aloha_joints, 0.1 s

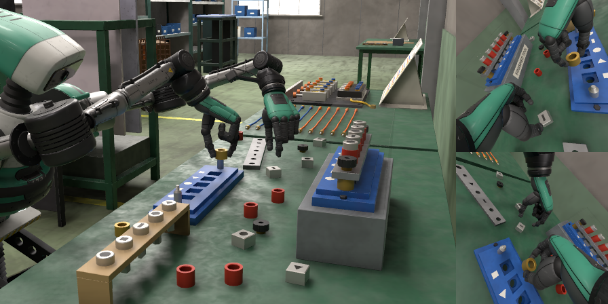R joints 127 7 -80 83 76 -80 50, 569 139 87, -1 -1 -100, 88 47 -1, 12, tips 15 28 124, 16 65 125, 7 45 63, -10 42 56, -22 41 51. L joints 123 50 -82 67 114 -79 -39, 667 259 72, 0 -1 -100, -52 85 -1, 28, tips 15 -18 125, 15 -76 125, 6 -44 75, -10 -40 66, -21 -39 59. Torso joints 80. Base. Camera 913 -1015 410, -26 93 -26, 96 28 0
[2.142, 0.871, -1.425, 1.174, 1.993, -1.384, -0.681, 0.29, 0.015, -0.018, 0.125, 0.015, -0.076, 0.125, 0.006, -0.044, 0.075, -0.010, -0.040, 0.066, -0.021, -0.039, 0.059, 2.219, 0.122, -1.400, 1.447, 1.332, -1.389, 0.869, 0.13, 0.015, 0.028, 0.124, 0.016, 0.065, 0.125, 0.007, 0.045, 0.063, -0.010, 0.042, 0.056, -0.022, 0.041, 0.051, 0.080, 0.000, 0.000, 0.000]

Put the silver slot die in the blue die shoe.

[2.139, 0.871, -1.426, 1.175, 1.994, -1.382, -0.681, 0.28, 0.015, -0.018, 0.125, 0.015, -0.076, 0.125, 0.006, -0.044, 0.075, -0.010, -0.041, 0.066, -0.022, -0.039, 0.060, 2.256, -0.004, -1.407, 1.345, 1.342, -1.390, 0.900, 0.00, 0.017, 0.042, 0.120, 0.017, 0.051, 0.121, 0.007, 0.044, 0.063, -0.011, 0.043, 0.055, -0.021, 0.041, 0.051, 0.081, 0.000, 0.000, 0.001]
